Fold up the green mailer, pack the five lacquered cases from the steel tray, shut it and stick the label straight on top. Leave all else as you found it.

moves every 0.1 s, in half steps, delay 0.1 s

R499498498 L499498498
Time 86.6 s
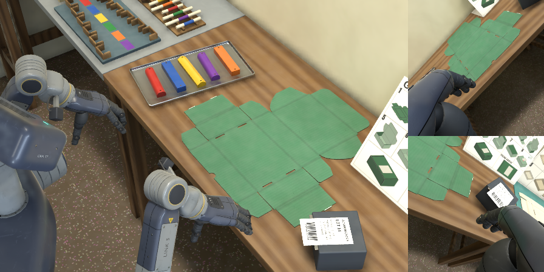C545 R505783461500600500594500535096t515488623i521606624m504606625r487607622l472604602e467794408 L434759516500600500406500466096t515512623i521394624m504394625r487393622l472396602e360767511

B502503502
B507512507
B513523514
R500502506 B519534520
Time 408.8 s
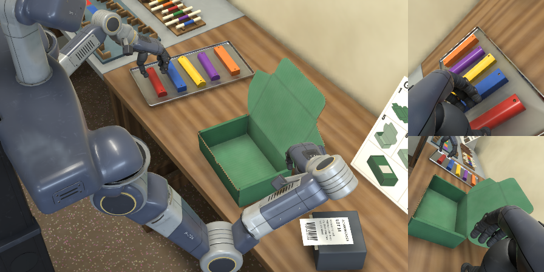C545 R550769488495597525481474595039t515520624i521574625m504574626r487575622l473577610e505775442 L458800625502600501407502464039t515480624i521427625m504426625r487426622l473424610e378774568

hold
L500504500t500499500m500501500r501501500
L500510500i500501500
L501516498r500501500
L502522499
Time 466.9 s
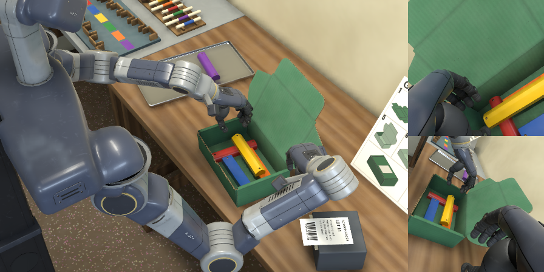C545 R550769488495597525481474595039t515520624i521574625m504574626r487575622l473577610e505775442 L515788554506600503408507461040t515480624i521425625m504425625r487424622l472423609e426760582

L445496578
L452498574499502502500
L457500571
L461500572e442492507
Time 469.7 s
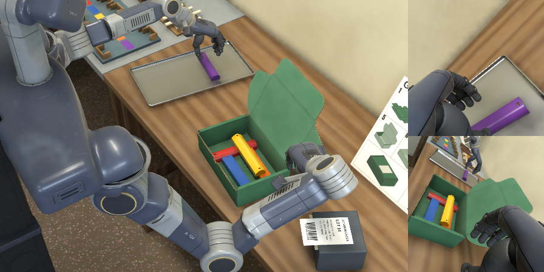C545 R550769488495597525481474595039t515520624i521574625m504574626r487575622l473577610e505775442 L500799644503600502406504465042t515482625i521425625m504425625r488424622l472422609e407749595

L497516497
L497522497
L499528498e507504496
L498530499
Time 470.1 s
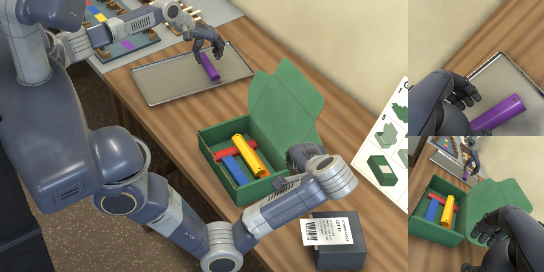C545 R550769488495597525481474595039t515520624i521574625m504574626r487575622l473577610e505775442 L500803644503600501406504465042t515482625i521425625m504425625r488424622l472422609e407751594

L498528499
L499524498
L499520498
L499512498
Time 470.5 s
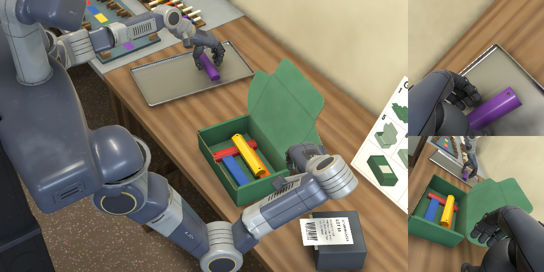C545 R550769488495597525481474595039t515520624i521574625m504574626r487575622l473577610e505775442 L500809644503600501406503465042t515482625i521425625m504425625r488424622l472422609e409752592

L497508497
hold
Lt501495500i500504500m500504500r500504500l500505500
Lr500505500
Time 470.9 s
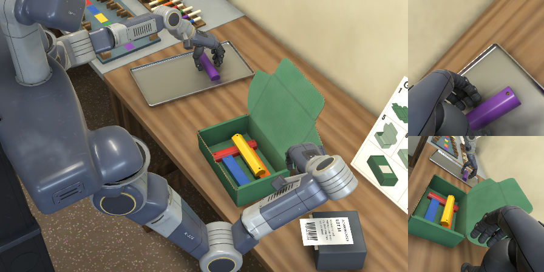C545 R550769488495597525481474595039t515520624i521574625m504574626r487575622l473577610e505775442 L500810644503600502406504465042t515482624i521425625m504425625r488424622l472422609e409752592

Li500504500m500504500
Lt501492499m500501500
Lt501484497i500506499m500502499
Lt502476494i499510498m500504499
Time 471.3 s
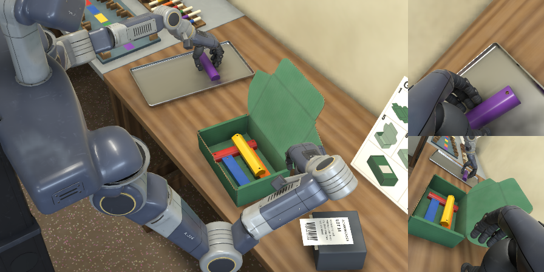C545 R550769488495597525481474595039t515520624i521574625m504574626r487575622l473577610e505775442 L499810644503600501406503465036t515480624i521429625m504429625r488429622l472427609e409752592

Lt502481495m500504499r500503500l500503500
Lt502484496i499509498m500505499r500505500l500505500
Lt502484496i500510498
Lt502483495i500512497m500506499r500503499l500504500
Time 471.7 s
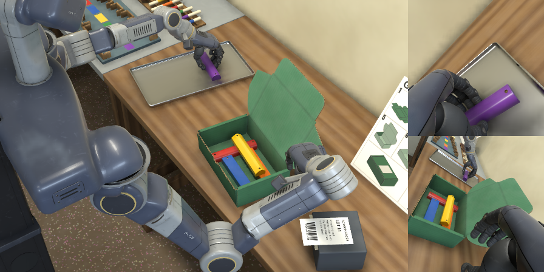C545 R550769488495597525481474595039t515520624i521574625m504574626r487575622l473577610e505775442 L500810644503600502406504466025t515471623i520431625m504431624r487431622l472430609e409753592

Lt502482495m500506499r500503499l500503500
L499506498i500512497
Lm501506498
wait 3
L499502498
L499498498
L499492498
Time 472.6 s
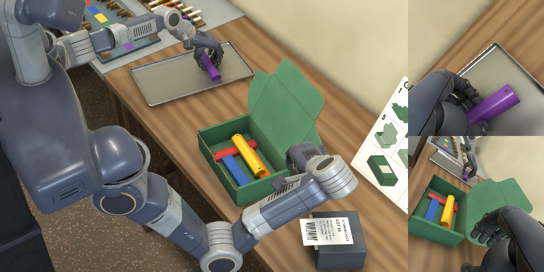C545 R550769488495597525481474595039t515520624i521574625m504574626r487575622l473577610e505775442 L500810644503600502406504465024t515471623i521432625m504432625r487432622l473434609e409753592

L499486498
L499480498
L499476498
L499476498
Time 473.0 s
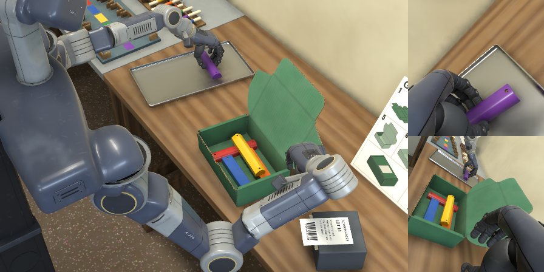C545 R550769488495597525481474595039t515520624i521574625m504574626r487575622l473577610e505775442 L500808644503600501406504466024t516471624i521432625m504432625r487432621l473434609e408752593

L498476499
L499478498
L499480498t500481494m500506498
hold
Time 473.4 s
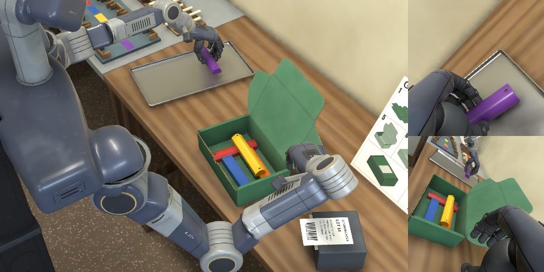C545 R550769488495597525481474595039t515520624i521574625m504574626r487575622l473577610e505775442 L500803644503600502406504465024t516471624i521432625m504432625r487432621l473434609e408751593

hold
hold
L498492485
L496486470e482498503
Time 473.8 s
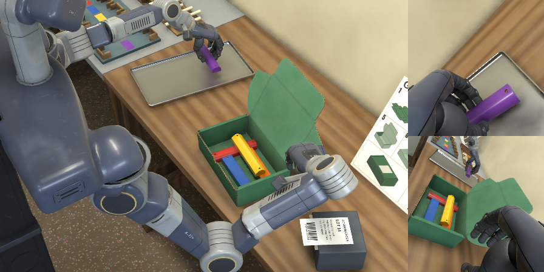C545 R550769488495597525481474595039t515520624i521574625m504574626r487575622l473577610e505775442 L500802644503600501406504465024t516471624i521432625m504432625r487432621l473434609e407750594

L494480455
L495476445
L494476432
L494476426
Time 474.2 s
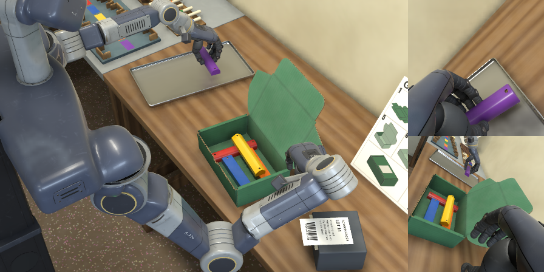C545 R550769488495597525481474595039t515520624i521574625m504574626r487575622l473577610e505775442 L499798636504600502406504465024t516471624i521432625m504432625r487432621l473434609e401751594

L495476424
L495476422498498499500e480504496
L493478421
L493480423
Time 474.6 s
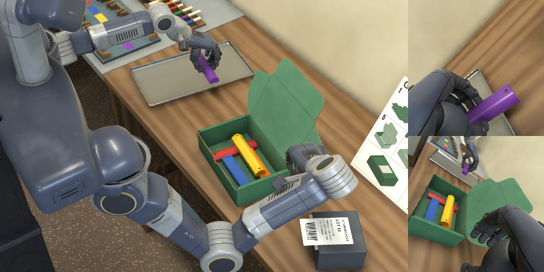C545 R550769488495597525481474595039t515520624i521574625m504574626r487575622l473577610e505775442 L498793619504600502407504465024t516471624i521432625m504432625r487432621l473434609e395753592

L495482422
L496484420
L498486420
L499488423e509504498
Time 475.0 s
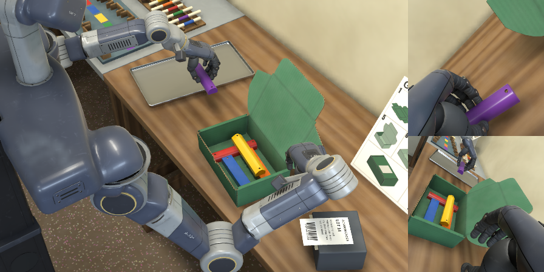C545 R550769488495597525481474595039t515520624i521574625m504574626r487575622l473577610e505775442 L496789602504600501407504464024t516471624i521432625m504432625r487432621l473434609e392756590

L505492423499500502500e516502500
L510496422e525508499
L512498420e532512497
L513498423e537510496
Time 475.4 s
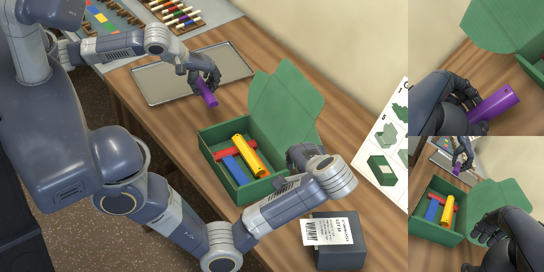C545 R550769488495597525481474595039t515520624i521574625m504574626r487575622l473577610e505775442 L497788586503600501407504464024t516471624i521432625m504432625r487432621l473434609e395758589

L515496423e543508495
L518496422e549508495
L520498422e554506494
L522498421e558504492
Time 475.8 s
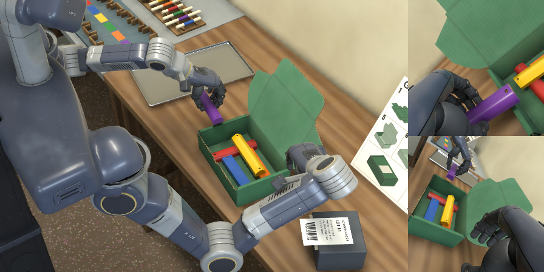C545 R550769488495597525481474595039t515520624i521574625m504574626r487575622l473577610e505775442 L500787569503600501407503464024t516471624i521432625m504432625r487432621l473434609e404760588

L526498424e564502487
L529500427e567502484
L530502430500498500500e569502482
L530504430e569500476
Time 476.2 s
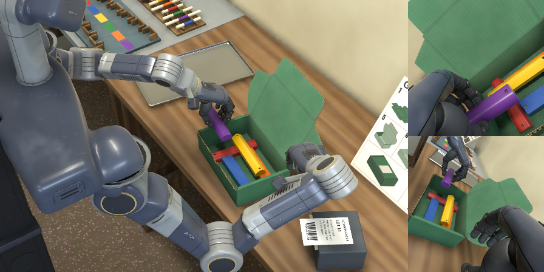C545 R550769488495597525481474595039t515520624i521574625m504574626r487575622l473577610e505775442 L505787554503600501407503464024t516471624i521432625m504432625r487432621l473434609e417760585

L532506430501498498500e568500471
L532510430501496498500e565500468
L530510438e559498467
L527508447t499482494r501502500e550496470
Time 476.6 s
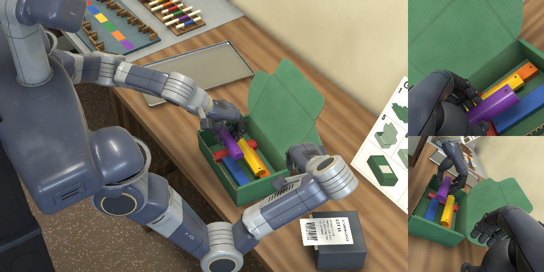C545 R550769488495597525481474595039t515520624i521574625m504574626r487575622l473577610e505775442 L512789539503600502407504462024t515471623i521432625m504432625r487432621l473434609e432761579

L522506458e538496475
L517504469498498499500
L508500486
L499500496
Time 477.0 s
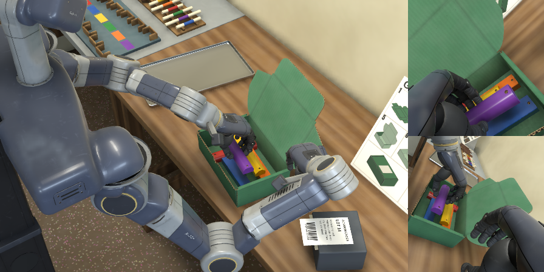C545 R550769488495597525481474595039t515520624i521574625m504574626r487575622l473577610e505775442 L519791527503600501408503461024t515471623i521432625m504432625r488432622l473434609e441760573

hold
hold
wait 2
L498498501
L497498503t501482495m500507498
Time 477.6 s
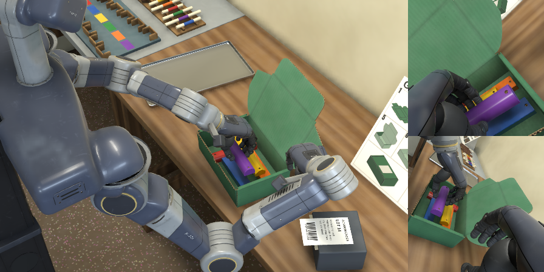C545 R550769488495597525481474595039t515520624i521574625m504574626r487575622l473577610e505775442 L519791526503600501408503461024t515471623i521432625m504432625r488432622l473434609e441760573

hold
hold
hold
L498504499t502481494
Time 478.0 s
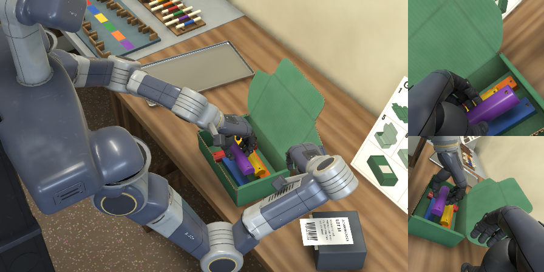C545 R550769488495597525481474595039t515520624i521574625m504574626r487575622l473577610e505775442 L519791527503600501408503461024t515472624i521433625m504432625r488432622l473434609e441760573

L498510499
L498518501
L498522501
L498526499
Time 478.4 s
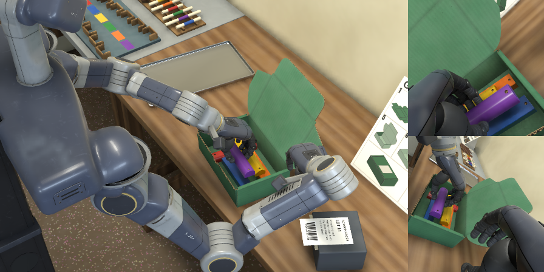C545 R550769488495597525481474595039t515520624i521574625m504574626r487575622l473577610e505775442 L519794527503600501408503461024t515472624i521433625m504432625r488433622l473434609e440761573

L498528499
L498530499
L496530499e492506500
L496526501
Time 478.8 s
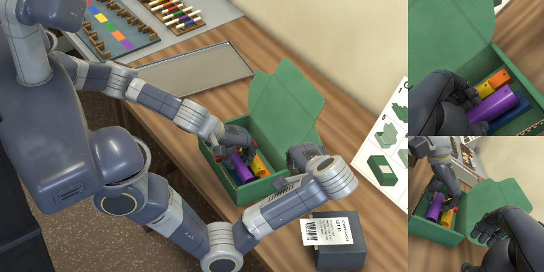C545 R550769488495597525481474595039t515520624i521574625m504574626r487575622l473577610e505775442 L519800527503600501408503461024t515472624i521433625m504432625r488433622l473434609e438764572

L496524501
L496518499
L496512499
hold
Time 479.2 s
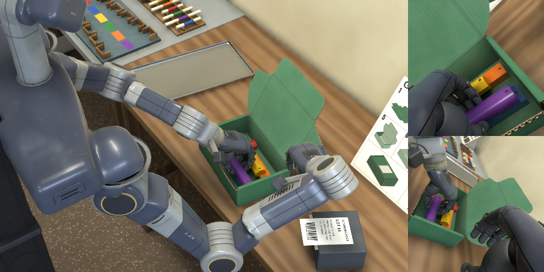C545 R550769488495597525481474595039t515520624i521574625m504574626r487575622l473577610e505775442 L519805527504600501408504461024t515472624i521433625m504432625r488433622l473434609e437765571

L498506499t501485496i499508498m500504498
Lt500495499i500503500m500502500r500501500
Lt500501500i500499500m500499500r500499500l500499500
Lt500502500i500498500m500498500r500498500l500498500
hold
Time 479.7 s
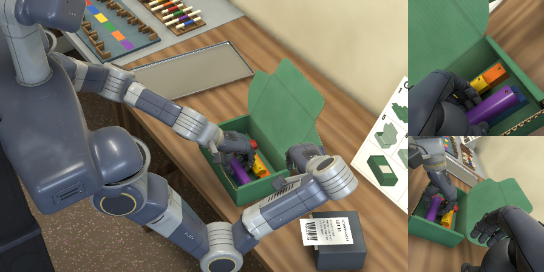C545 R550769488495597525481474595039t515520624i521574625m504574626r487575622l473577610e505775442 L519805527504600501408504461026t515473624i521432625m504432625r488432622l473434609e436765571

hold
L496502501t500502500i500498500m500497501r500497500l500497500
Li500499500m500496501
Lm500496501r500498500
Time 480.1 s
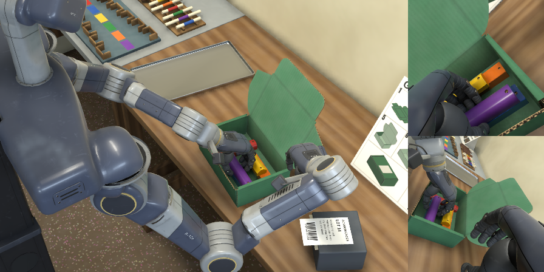C545 R550769488495597525481474595039t515520624i521574625m504574626r487575622l473577610e505775442 L519805527504600501408504461029t515475624i521430625m504431624r488430622l473432609e436766571

hold
Lm500497500
hold
hold
hold
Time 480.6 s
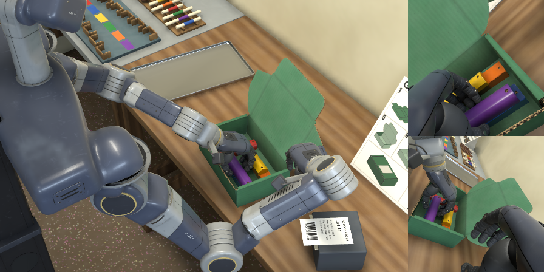C545 R550769488495597525481474595039t515520624i521574625m504574626r487575622l473577610e505775442 L518806527504600501408504461033t515476624i521429625m504427625r488428622l473429609e436766571

hold
L498488499
L500472500m500500501
L501454502t500501500m500502500r500499500l500496500
L503440503t500502500m500502500e523474508
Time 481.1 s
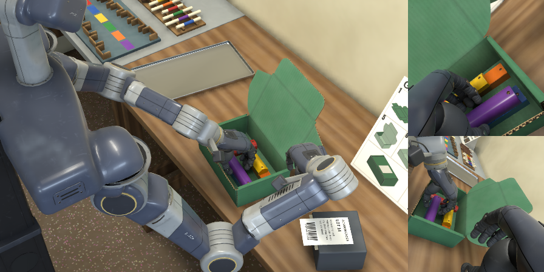C545 R550769488495597525481474595039t515520624i521574625m504574626r487575622l473577610e505775442 L519804527503600501408504461033t515476624i521429625m504426625r488428622l473429609e437765572

L505432504i500499500e528466510
L509426507e531464509
L513424512499500502500
L518424516t500503500i500497500m500497500r500498500l500497500
